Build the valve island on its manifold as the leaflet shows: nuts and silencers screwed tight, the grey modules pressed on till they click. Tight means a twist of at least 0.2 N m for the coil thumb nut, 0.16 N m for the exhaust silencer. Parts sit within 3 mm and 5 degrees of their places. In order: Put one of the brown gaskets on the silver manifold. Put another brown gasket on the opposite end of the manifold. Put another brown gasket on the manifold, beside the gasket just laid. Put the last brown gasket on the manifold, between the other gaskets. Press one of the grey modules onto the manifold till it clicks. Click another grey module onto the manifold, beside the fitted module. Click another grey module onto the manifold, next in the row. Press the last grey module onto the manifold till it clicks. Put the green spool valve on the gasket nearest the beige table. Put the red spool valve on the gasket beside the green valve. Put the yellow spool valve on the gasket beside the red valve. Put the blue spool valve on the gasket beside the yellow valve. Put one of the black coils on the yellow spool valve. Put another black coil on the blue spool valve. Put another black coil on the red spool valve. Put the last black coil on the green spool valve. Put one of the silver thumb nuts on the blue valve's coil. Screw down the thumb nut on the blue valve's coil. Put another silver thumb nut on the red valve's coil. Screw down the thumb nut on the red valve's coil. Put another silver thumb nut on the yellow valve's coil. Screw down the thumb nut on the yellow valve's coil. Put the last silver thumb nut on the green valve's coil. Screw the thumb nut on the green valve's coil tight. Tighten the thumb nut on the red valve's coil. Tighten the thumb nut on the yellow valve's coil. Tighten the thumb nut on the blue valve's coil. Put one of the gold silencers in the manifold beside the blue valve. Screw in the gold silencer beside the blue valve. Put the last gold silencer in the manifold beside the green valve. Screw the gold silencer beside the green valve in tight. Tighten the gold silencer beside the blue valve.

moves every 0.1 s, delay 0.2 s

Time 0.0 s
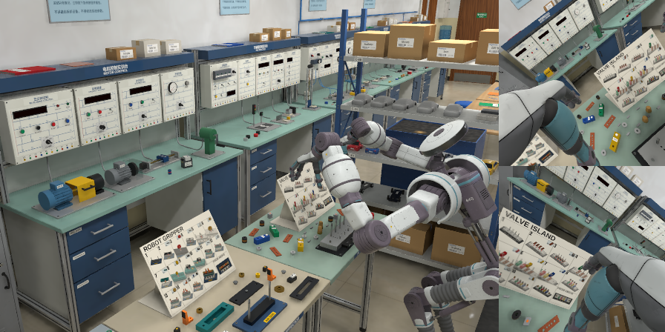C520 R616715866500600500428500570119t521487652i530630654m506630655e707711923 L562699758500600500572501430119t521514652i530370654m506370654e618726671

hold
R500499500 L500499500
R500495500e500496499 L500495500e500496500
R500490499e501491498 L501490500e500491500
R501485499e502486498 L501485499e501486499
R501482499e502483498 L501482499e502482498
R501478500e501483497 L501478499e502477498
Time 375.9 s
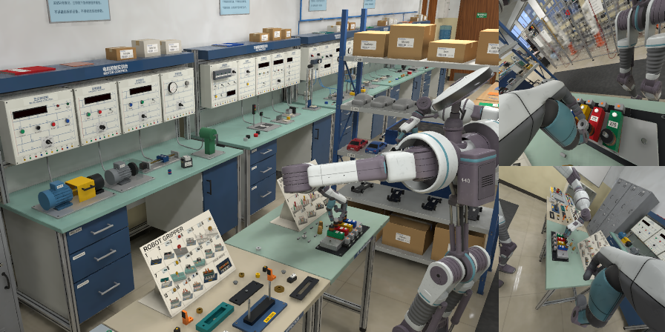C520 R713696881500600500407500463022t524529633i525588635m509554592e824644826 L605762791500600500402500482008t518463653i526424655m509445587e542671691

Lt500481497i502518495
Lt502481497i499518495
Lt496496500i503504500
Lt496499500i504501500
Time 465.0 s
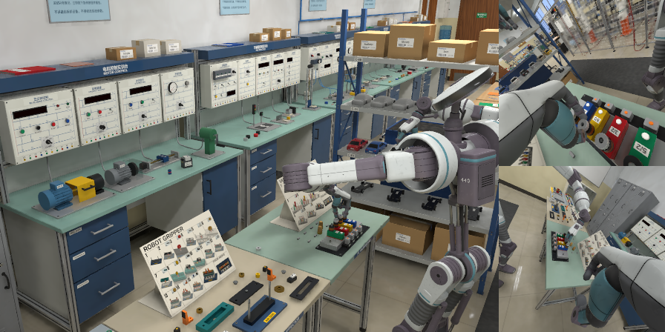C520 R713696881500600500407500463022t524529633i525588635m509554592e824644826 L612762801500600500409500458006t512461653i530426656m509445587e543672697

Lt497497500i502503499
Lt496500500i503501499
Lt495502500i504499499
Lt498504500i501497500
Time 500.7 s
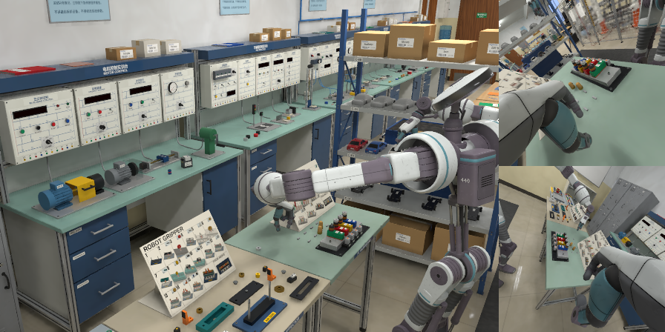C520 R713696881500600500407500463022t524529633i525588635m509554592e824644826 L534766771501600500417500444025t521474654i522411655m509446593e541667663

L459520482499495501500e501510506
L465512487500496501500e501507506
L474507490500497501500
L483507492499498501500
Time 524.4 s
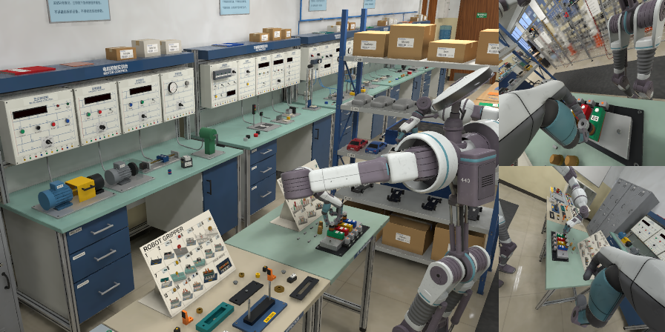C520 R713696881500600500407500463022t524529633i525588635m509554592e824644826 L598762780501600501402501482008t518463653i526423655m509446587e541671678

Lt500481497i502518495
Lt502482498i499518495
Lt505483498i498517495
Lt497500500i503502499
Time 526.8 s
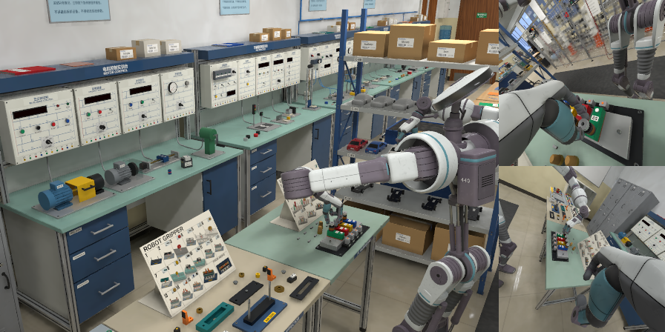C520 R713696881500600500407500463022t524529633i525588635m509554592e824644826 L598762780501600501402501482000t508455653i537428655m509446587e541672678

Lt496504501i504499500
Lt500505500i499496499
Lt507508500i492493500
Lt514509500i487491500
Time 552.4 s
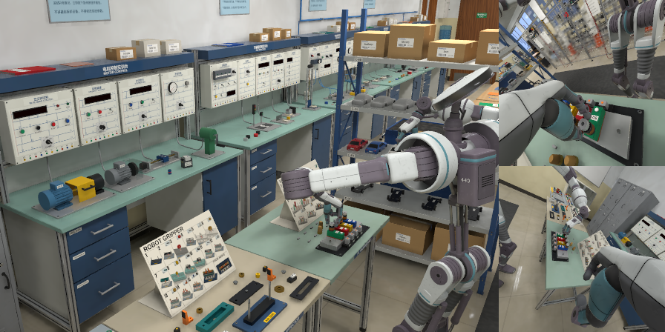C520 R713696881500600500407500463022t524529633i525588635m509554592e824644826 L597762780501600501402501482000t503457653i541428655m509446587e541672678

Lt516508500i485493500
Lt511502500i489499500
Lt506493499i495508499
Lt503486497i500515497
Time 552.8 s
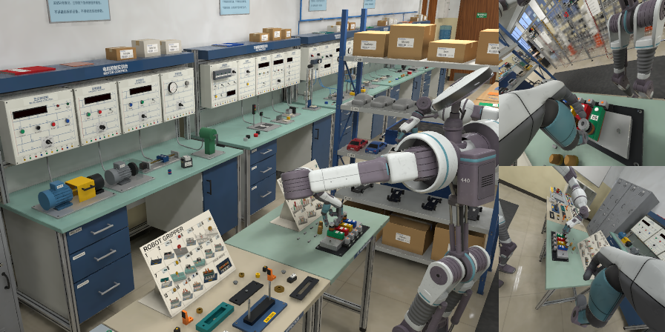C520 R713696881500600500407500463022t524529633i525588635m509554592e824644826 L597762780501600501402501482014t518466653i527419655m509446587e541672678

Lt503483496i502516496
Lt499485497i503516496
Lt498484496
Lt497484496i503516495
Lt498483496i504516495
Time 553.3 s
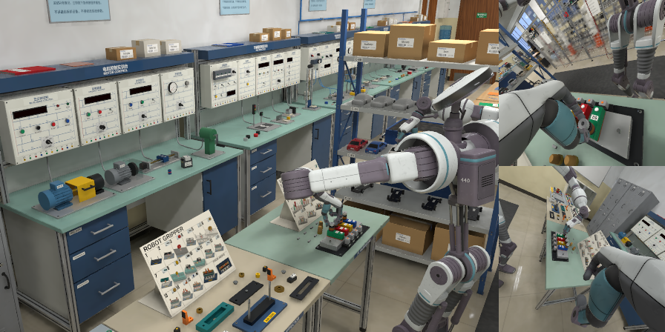C520 R713696881500600500407500463022t524529633i525588635m509554592e824644826 L597762780501600501402501482008t521463653i525423655m509446587e541672678

Lt499482497i505517495
Lt499481497i504517495
Lt501481497i502518495
Lt502481497i499518495
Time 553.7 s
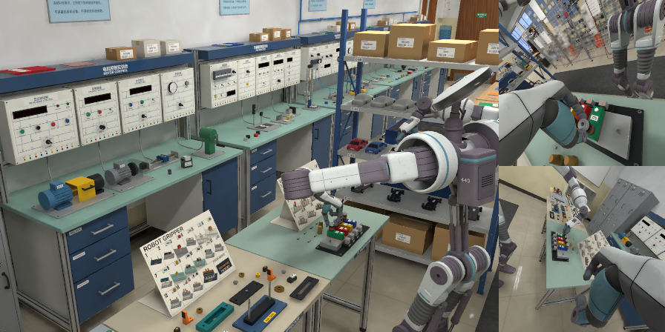C520 R713696881500600500407500463022t524529633i525588635m509554592e824644826 L598762780501600501402501482005t513460653i532425655m509446587e541672678

hold
Lt496499500i503502499
Lt495502500i505500499
Lt497504500i504498499
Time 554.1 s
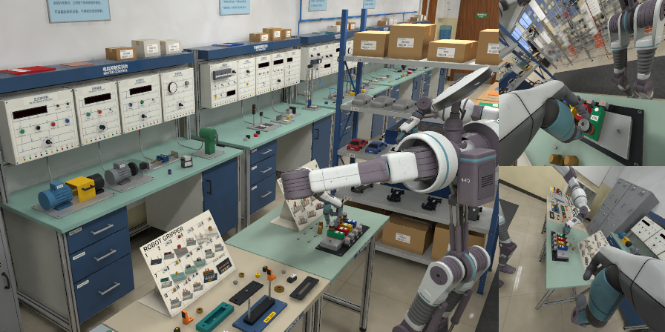C520 R713696881500600500407500463022t524529633i525588635m509554592e824644826 L598762780501600501402501482000t507455653i537428656m509446587e541672678

Lt503507500i498495500
Lt510509500i490492500
Lt515509500i485492500
Lt514505500i487496500
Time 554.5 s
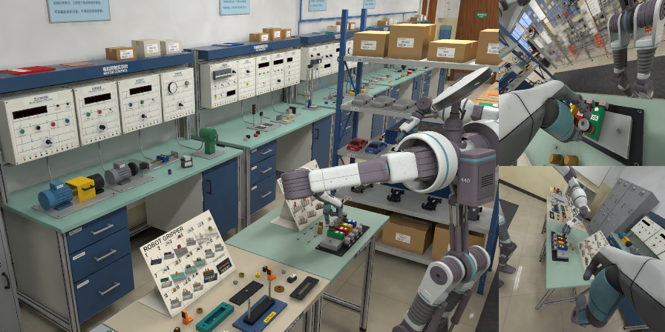C520 R713696881500600500407500463022t524529633i525588635m509554592e824644826 L597762780501600501402501482002t504459653i541426655m509446587e541672678

Lt509497499i493504499
Lt504488498i498512498
Lt502483497i501516497
Lt498484497i502516496
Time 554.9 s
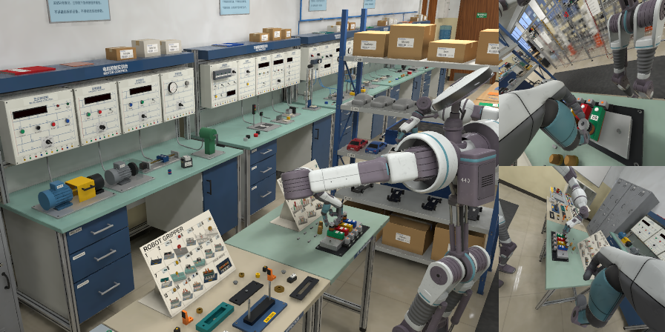C520 R713696881500600500407500463022t524529633i525588635m509554592e824644826 L597762780501600501402501482012t521465653i525420655m509446587e541672678

Li503516495
Lt498484496i504516495
Lt498483496i504516495
Lt498482496i504516495
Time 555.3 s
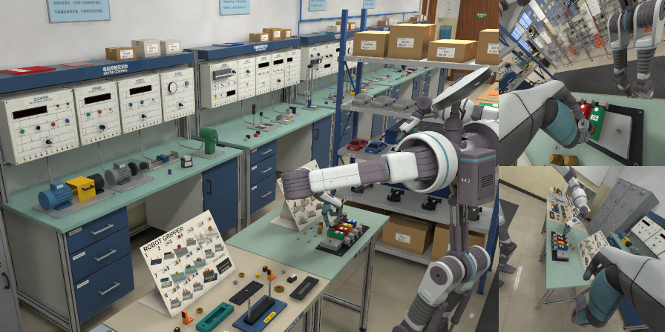C520 R713696881500600500407500463022t524529633i525588635m509554592e824644826 L598762780501600501402501482008t519463654i525423655m509446587e541672678

Lt499481497i504517495
Lt499481497i503518495
Lt501481497i501518495
Lt503482497i499518495
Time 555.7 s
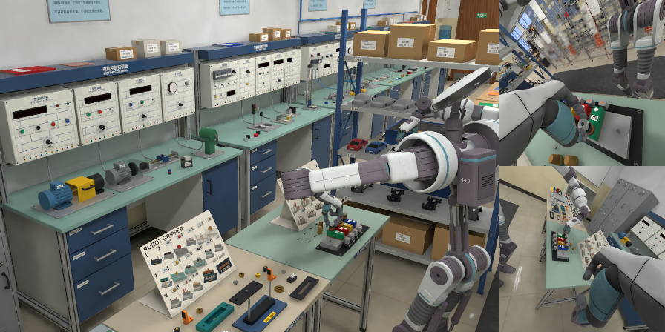C520 R713696881500600500407500463022t524529633i525588635m509554592e824644826 L597762780501600501402501482005t513460654i531424655m509446587e541672678

Lt497498500i503504500
Lt495501500i504501499
Lt496503500i504499499
Lt500505500i500496499
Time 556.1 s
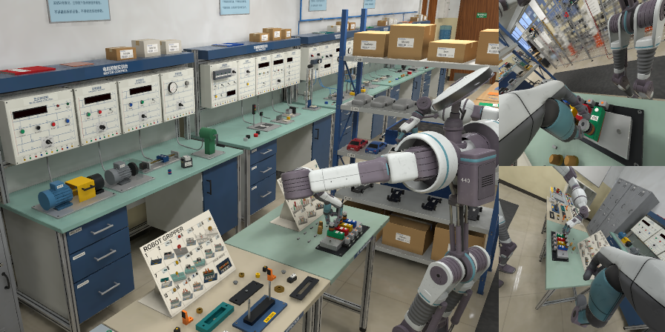C520 R713696881500600500407500463022t524529633i525588635m509554592e824644826 L598762780501600501402501482000t507455653i538429656m509446587e541672678

Lt508508500i493492500
Lt514509500i486491500
Lt515508500i485494500
Lt510501499i491500499
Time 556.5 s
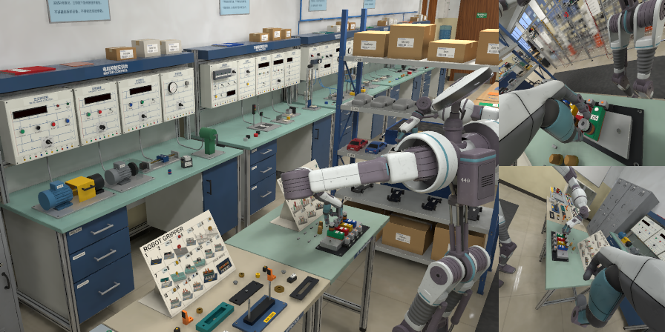C520 R713696881500600500407500463022t524529633i525588635m509554592e824644826 L597762780501600501402501482005t506460654i539424655m509446587e541672678

Lt506492498i497509498
Lt503484497i501516497
Lt499484497i502516497
hold
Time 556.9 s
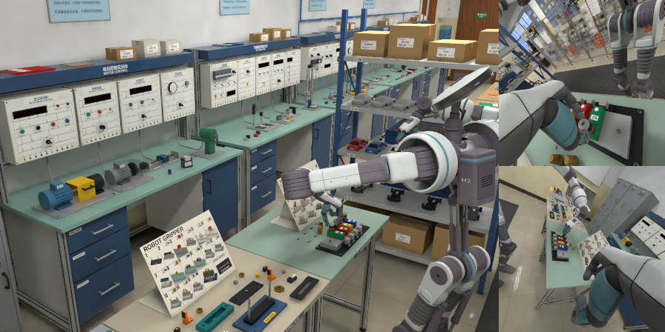C520 R713696881500600500407500463022t524529633i525588635m509554592e824644826 L597762780501600501402501482010t521465653i525422654m509446587e541672678

Lt498484496i503515495
L500501500t498483496i503516495
Lt498482496i504516495
Lt499481496i504516495
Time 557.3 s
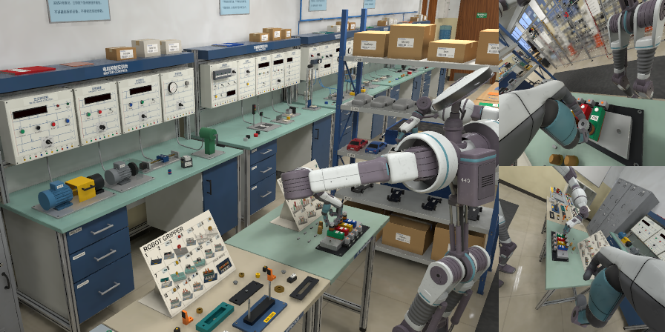C520 R713696881500600500407500463022t524529633i525588635m509554592e824644826 L598762780501600501402501482008t519463653i525424655m509446587e541672678

Lt500481497i504517495
Lt501481497i502518495
Lt503481497i500518495
Lt497497500i503504500
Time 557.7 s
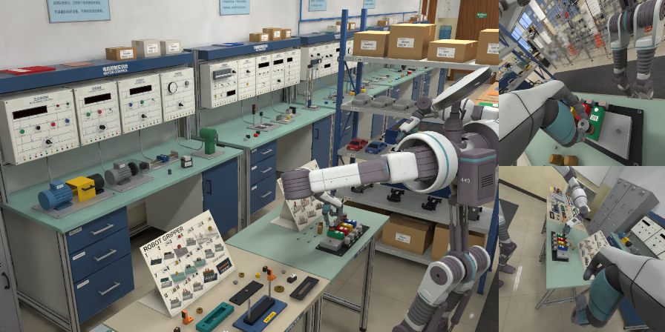C520 R713696881500600500407500463022t524529633i525588635m509554592e824644826 L598762780501600501402501482002t511459653i534426655m509446587e541672678

Lt496500500i503501500
Lt495502500i504499500
Lt498503500i502497499
Lt504507500i496494499
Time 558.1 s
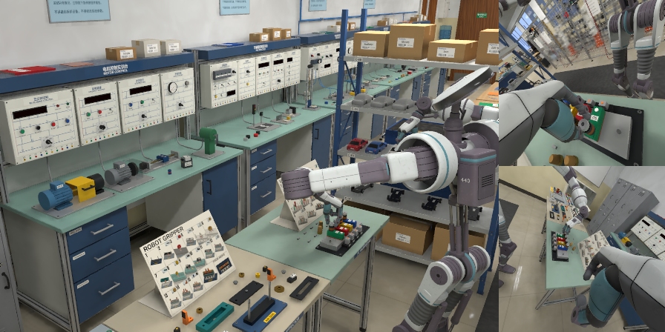C520 R713696881500600500407500463022t524529633i525588635m509554592e824644826 L598762780501600501402501482000t506456653i539429655m509446587e541672678

Lt512509500i489491500
Lt516508500i485492500
Lt512504500i488497500
Lt507495499i494506499
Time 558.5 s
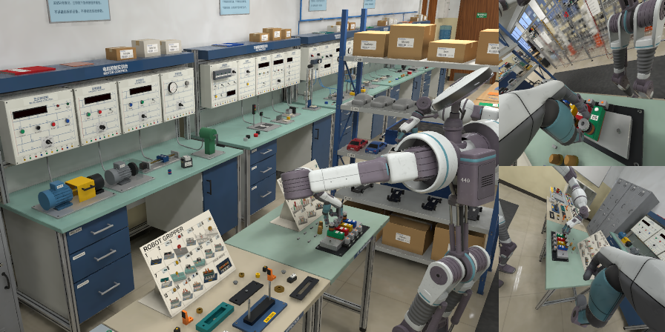C520 R713696881500600500407500463022t524529633i525588635m509554592e824644826 L597762780501600501402501482008t509462653i536423655m509446587e541672678

Lt504487497i499514497
Lt503483496i501516496
Lt499484496i502515496
Lt498484496i503515496
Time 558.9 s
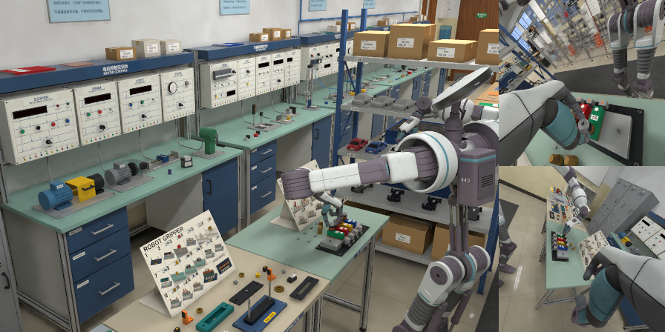C520 R713696881500600500407500463022t524529633i525588635m509554592e824644826 L597762780501600501402501482009t521464653i524423654m509446587e541672678

Lt498484496i504515495
Lt498483496i505516495
Lt499482496i505517495
Lt499481497i504517495
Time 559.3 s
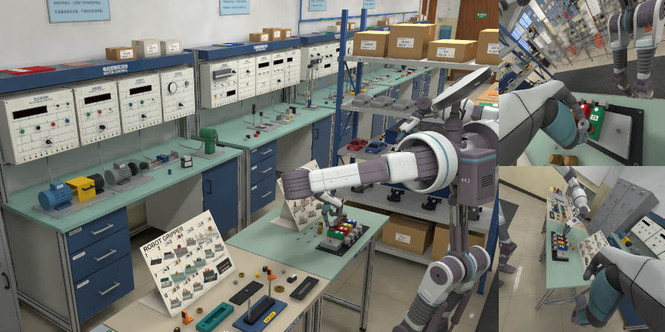C520 R713696881500600500407500463022t524529633i525588635m509554592e824644826 L598762780501600501402501482007t517463653i526424655m509446587e541672678

Lt501481497i502517495
Lt502481498i500517496
Li498517495
Lt497498500i503502500
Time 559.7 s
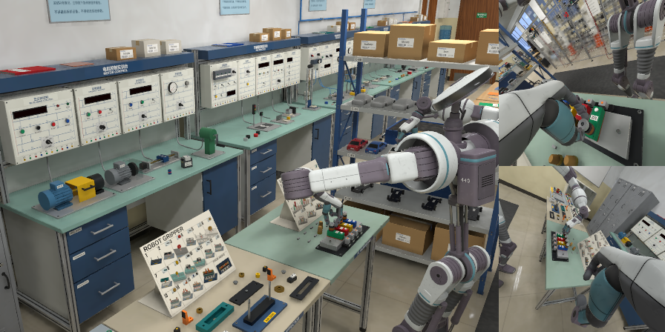C520 R713695881500600500407500463022t524529633i525588635m509554592e824644826 L598762780501600501402501482001t509458653i535427655m509446587e541672678

Lt495502500i504499500
Lt496503500
Lt501506500i499495500
Lt509508500i492492500
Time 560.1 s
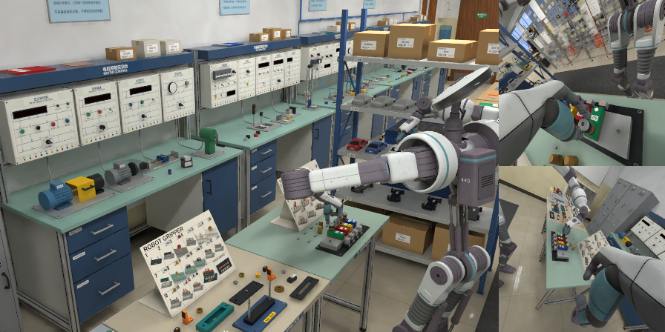C520 R713696881500600500407500463022t524529633i525588635m509554592e824644826 L598762780501600501402501482000t504457653i540428655m509446587e541672678

Lt515509500i486491500
Lt514507500i486494500
Lt509499499i492502499
Lt505490498i498511497
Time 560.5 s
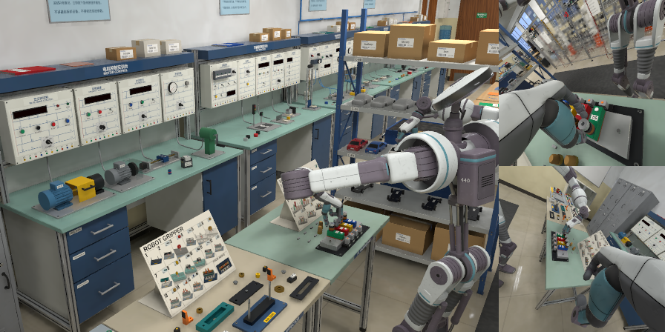C520 R713696881500600500407500463022t524529633i525588635m509554592e824644826 L597762780501600501402501482012t515465654i530419655m509446587e541672678

Lt503483497i501517496
Lt499484496i502516496
hold
Lt498484496i503516495
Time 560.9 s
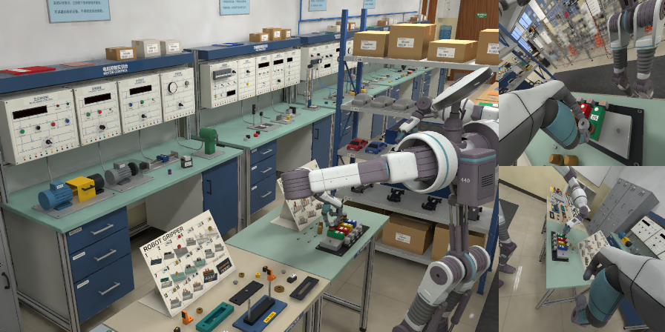C520 R713696881500600500407500463022t524529633i525588635m509554592e824644826 L597762780501600501402501482008t521463653i524423655m509446587e541672678

Lt498483496i504516495
Lt499482496i505516495
Lt499481497i505517495
Lt500481497i503518495
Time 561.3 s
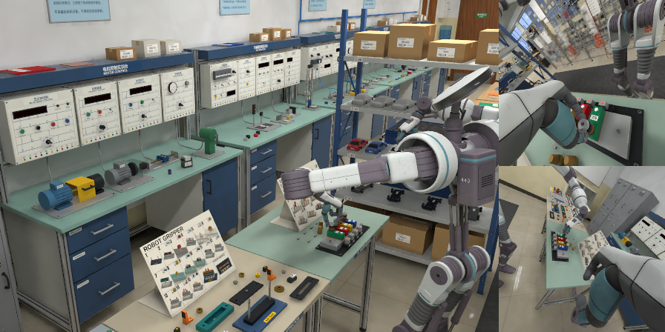C520 R713696881500600500407500463022t524529633i525588635m509554592e824644826 L598762780501600501402501482007t516462653i527424655m509446587e541672678

Lt502481497i501518495
Li499517495
Lt497497500i503503500
Lt496500500i504500500
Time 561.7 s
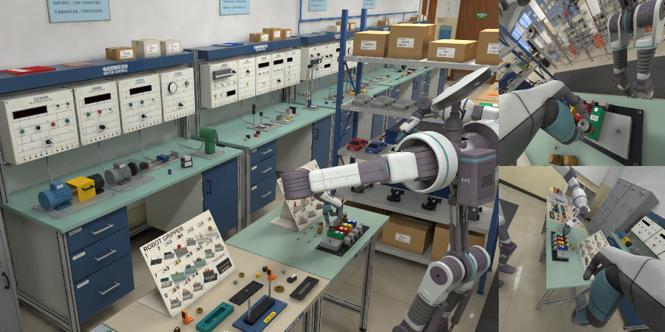C520 R713695881500600500407500463022t524529633i525588635m509554592e824644826 L598762780501600501402501482000t508457653i536428655m509446587e541672678

Lt495502500i504499499
Lt499504500i501497499
L500501500t506508500i494493500
Lt513509500i487491500
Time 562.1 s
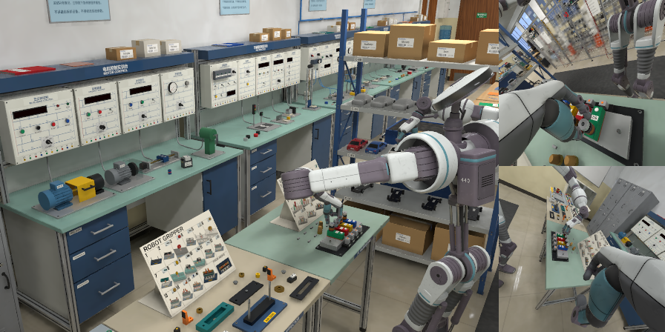C520 R713696881500600500407500463022t524529633i525588635m509554592e824644826 L598762780501600501402501482000t503457653i541429655m509446587e541672678

Lt515508500i485493500
Lt511503500i489498500
Lt506494499i495507499
Lt504485497i500515497
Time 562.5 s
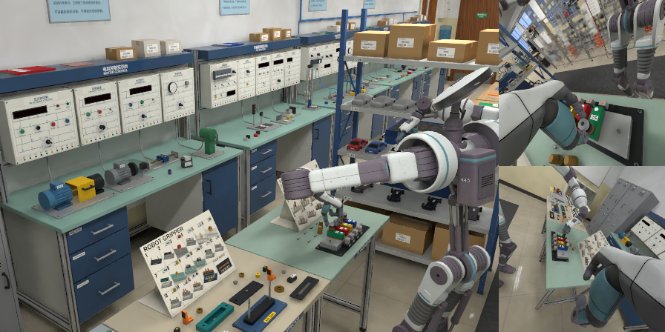C520 R713696881500600500407500463022t524529633i525588635m509554592e824644826 L598763780501600501402501482014t519466653i525419655m509446587e541672678

Lt503483496i502516496
Lt499484496i503515496
Lt498484496
Lt498484496i504516495
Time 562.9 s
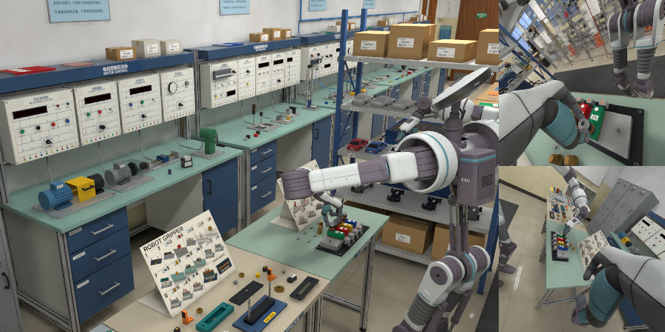C520 R713696881500600500407500463022t524529633i525588635m509554592e824644826 L597763780501600501402501482008t520463653i524423655m509446587e541672678

Lt498483496i504516495
Lt499482497i505517495
Lt500481497i504517495
Lt501481497i502517495
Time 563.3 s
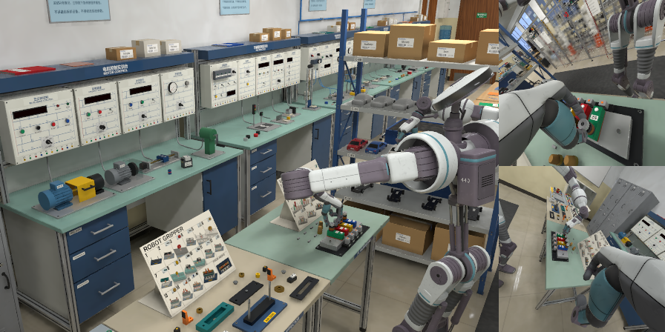C520 R713696881500600500407500463022t524529633i525588635m509554592e824644826 L598763780501600501402501482006t515462653i529424655m509446587e541672678

Lt503481497i500517495
Li498517495
Lt496499500i503502500
Lt495502500i504499500
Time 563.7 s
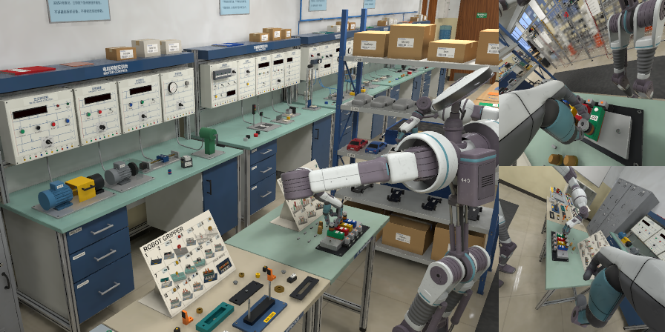C520 R713695881500600500407500463022t524529633i525588635m509554592e824644826 L598763780501600501402501482000t507455653i538429655m509446587e541672678

Lt497504500i503497499
Lt503507500i498494499
Lt510509500i490491500
Lt515509500i485492500
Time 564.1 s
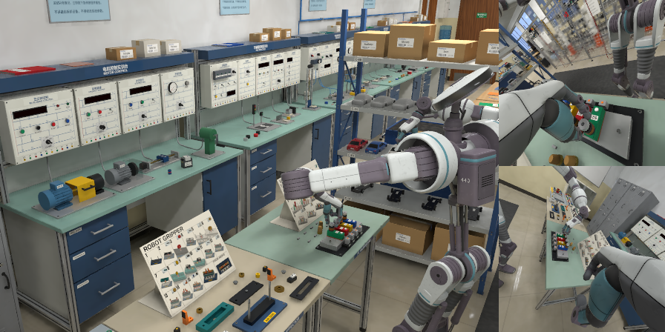C520 R713696881500600500407500463022t524529633i525588635m509554592e824644826 L598763780501600501402501482001t504458653i541428654m509446587e541672678

Lt513505500i487496500
Lt508497499i493504499
Lt504488498i498512498
Lt503483497i501516497
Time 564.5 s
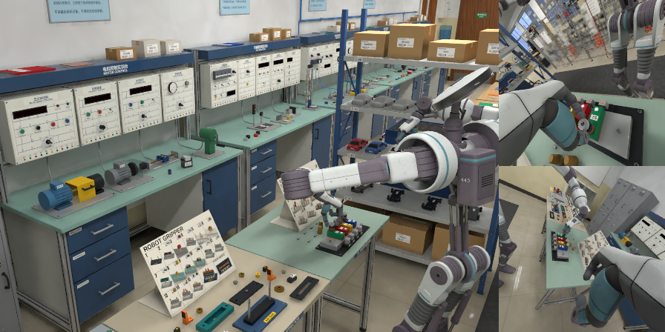C520 R713696881500600500407500463022t524529633i525588635m509554592e824644826 L598763780501600501402501482014t520466653i525419654m509446587e541672678

Lt499484497i502516497
Li503515496
Lt498484496i504515495
Lt499483496i505516495
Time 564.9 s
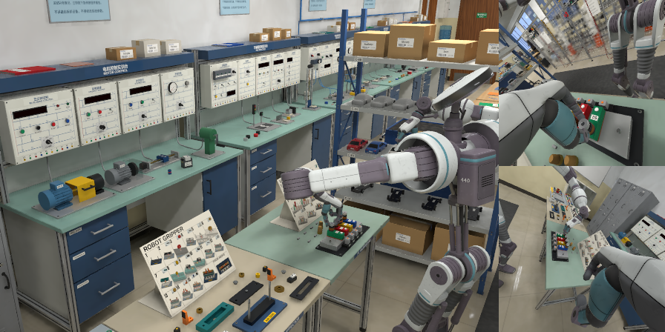C520 R713696881500600500407500463022t524529633i525588635m509554592e824644826 L598762780501600501402501482008t519463653i524424655m509446587e541672678

Lt499482496i505516495
Lt499481497i504517495
Lt500480497i503517495
Li501518495
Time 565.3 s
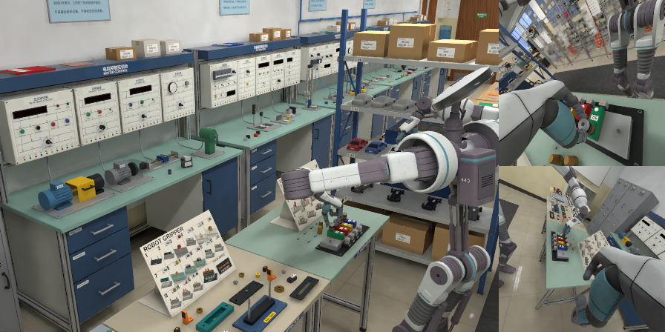C520 R713696881500600500407500463022t524529633i525588635m509554592e824644826 L598762780501600501402501482005t513461653i532425655m509446587e541672678

Lt503482497
Lt496497500i502503500
Lt494500500i504500500
Lt495501499i504499499
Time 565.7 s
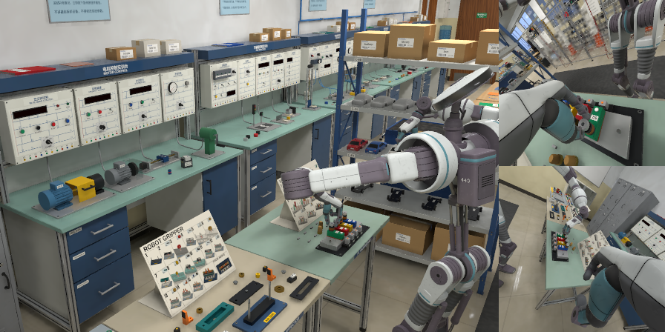C520 R713696881500600500407500463022t524529633i525588635m509554592e824644826 L598762780501600501402501482000t509457654i538429655m509446587e541672678

Lt500504499i500496499
Lt507508500i493492500
Lt514510500i487491500
Lt515508500i485493500
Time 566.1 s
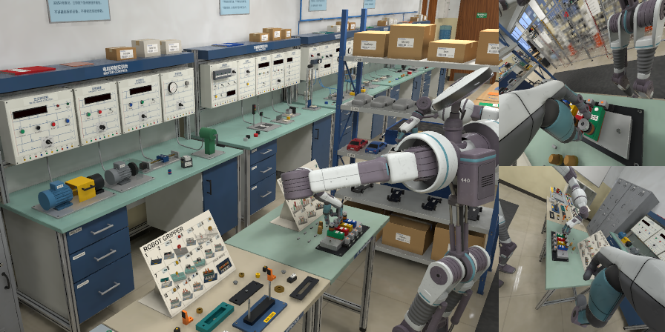C520 R713696881500600500407500463022t524529633i525588635m509554592e824644826 L598763780501600501402501482002t505458653i540426654m509446587e541672678

Lt510501500i490500500
Lt505492498i496509498
Lt503484497i501516497
Lt499484497i502517496
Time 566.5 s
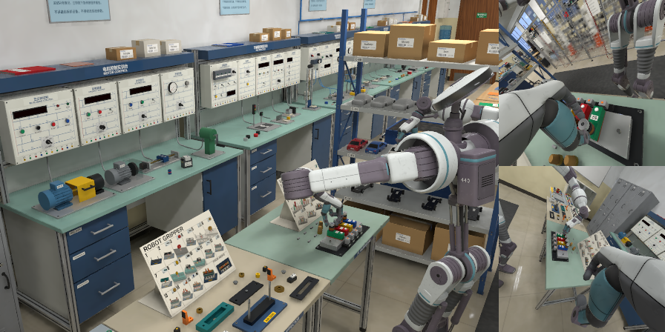C520 R713696881500600500407500463022t524529633i525588635m509554592e824644826 L598763780501600501402501482012t520466653i524420655m509446587e541672678

hold
Lt498484496i503516495
Lt498483496i505516495
Lt498482496i506516495
Lt498481496i505517495
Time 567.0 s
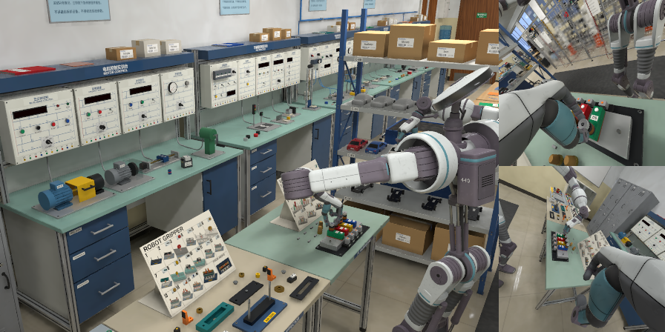C520 R713696881500600500407500463022t524529633i525588635m509554592e824644826 L598762780501600501402501482008t519463653i525423655m509446587e541672678

Lt498481497i503518495
Lt499480497i501518495
Li500518495
L500501500t503485498i499515496
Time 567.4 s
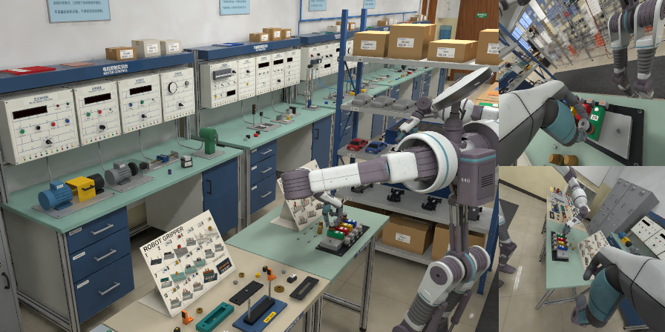C520 R713696881500600500407500463022t524529633i525588635m509554592e824644826 L597762780501600501402501482004t514460654i534426655m509446587e541672678

Lt500489498i499510497
Lt494496499i502503499
Lt491499498i504500499
Lt496502499i501497499
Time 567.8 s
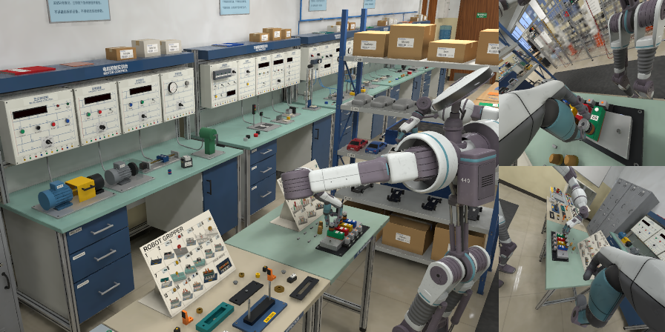C520 R713696881500600500407500463022t524529633i525588635m509554592e824644826 L597762780501600501402501481001t510459655i538428656m509446587e541672678

Lt504507500i494493500
Lt512509500i487491500
Lt515508500i485493500
Lt498499500i501501500
